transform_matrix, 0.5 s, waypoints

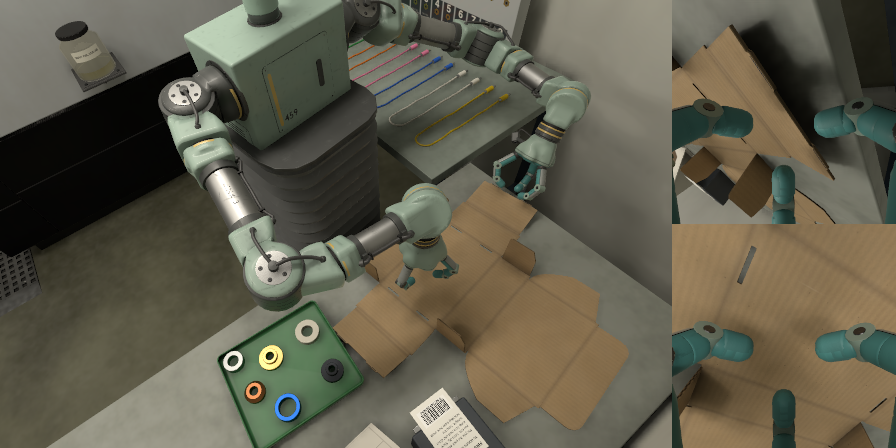R 468 -32 66, 0 4 -100, 2 100 4, 48, tips 0 -32 133, 28 16 133, -28 16 132. L 479 313 40, -2 -59 -81, 2 81 -59, 48, tips 0 32 133, 28 -16 133, -28 -16 133. Base. Camera 719 -405 869, -49 34 -80, 68 72 -12
right matrix: -1.000 0.024 -0.005 0.468 0.024 0.999 0.039 -0.032 0.006 0.039 -0.999 0.066; gripper: 0.048; thumb: 0.000 -0.032 0.133; index: 0.028 0.016 0.133; middle: -0.028 0.016 0.132
left matrix: -1.000 0.021 -0.015 0.479 0.026 0.809 -0.587 0.313 0.000 -0.587 -0.810 0.040; gripper: 0.048; thumb: 0.000 0.032 0.133; index: 0.028 -0.016 0.133; middle: -0.028 -0.016 0.133
base: 0.000 0.000 0.000

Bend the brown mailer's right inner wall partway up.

right matrix: -1.000 0.024 0.001 0.469 0.024 1.000 -0.003 0.013 -0.001 -0.003 -1.000 0.007; thumb: 0.000 -0.031 0.133
left matrix: -1.000 0.021 -0.015 0.478 0.026 0.810 -0.586 0.313 0.000 -0.586 -0.810 0.040; thumb: 0.000 0.031 0.133; index: 0.027 -0.016 0.132; middle: -0.028 -0.017 0.133
